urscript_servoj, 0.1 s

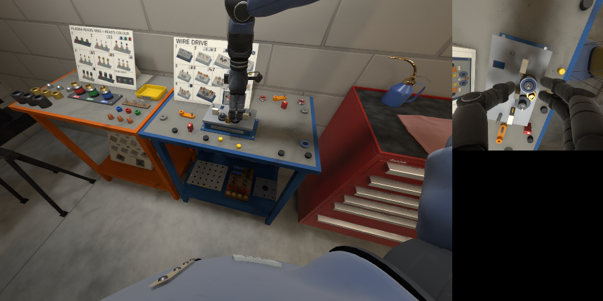R joints 123 28 -118 113 -68 23 1, 690 -91 109, -2 1 -100, -99 14 2, 45, tips 0 -35 176, 15 33 178, -15 33 178. Torso joints 605. Base. Camera 133 -10 536, 63 -4 -77, -7 -100 0
servoj([2.1440, 0.4828, -2.0508, 1.9756, -1.1925, 0.3990, 0.0108])
rq_move(179)
set_thumb([0.000, -0.035, 0.176])
set_index([0.015, 0.033, 0.178])
set_middle([-0.015, 0.033, 0.178])
set_torso([0.605])
set_base([0.000, 0.000, 0.0000])

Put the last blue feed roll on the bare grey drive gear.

servoj([2.1860, 0.5336, -2.0554, 2.0096, -1.2097, 0.4237, 0.0676])
rq_move(169)
set_thumb([0.000, -0.038, 0.176])
set_index([0.015, 0.036, 0.178])
set_middle([-0.015, 0.037, 0.178])
set_base([0.000, 0.000, -0.0001])
